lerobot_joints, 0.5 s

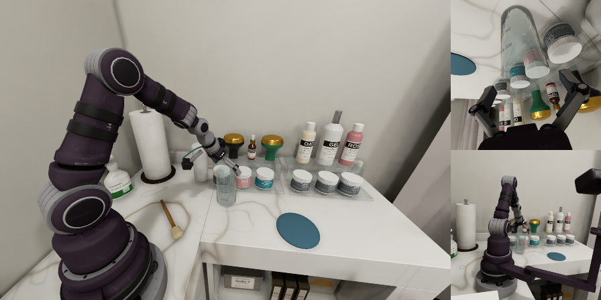R joints -15 23 2 111 7 14 8, 337 75 140, 53 5 -85, -9 100 0, 92. Camera 57 -268 418, 56 71 -44, 78 -62 0
{"j1.pos": -15.3, "j2.pos": 23.4, "j3.pos": 2.1, "j4.pos": 111.4, "j5.pos": 7.3, "j6.pos": 13.7, "j7.pos": 7.8, "grip.pos": 100}

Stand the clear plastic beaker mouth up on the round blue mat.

{"j1.pos": -15.3, "j2.pos": 29.2, "j3.pos": 2.2, "j4.pos": 113.0, "j5.pos": 7.4, "j6.pos": 6.4, "j7.pos": 8.7, "grip.pos": 92}
